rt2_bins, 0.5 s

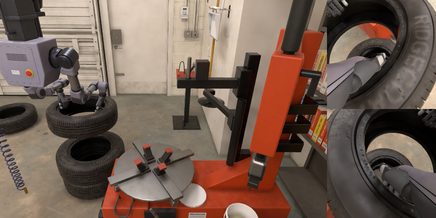R 424 -221 830, -15 -52 -84, -12 85 -51, 0, tips 54 100 77, 24 73 102, 5 68 103, -13 67 100, -33 69 87. L 425 223 832, -19 52 -83, 10 85 51, 0, tips 62 -97 79, 23 -71 100, 5 -67 99, -13 -64 97, -33 -69 89. Base. Camera -1133 -989 1732, 87 14 -46, 17 -99 1

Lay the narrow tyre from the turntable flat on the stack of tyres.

0 128 128 92 128 128 128 255 128 128 128 128 128 128 128 128 128 128 128 128 128 128 128 128 128 92 128 128 128 255 128 128 128 128 128 128 128 128 128 128 128 128 128 128 128 128 128 128
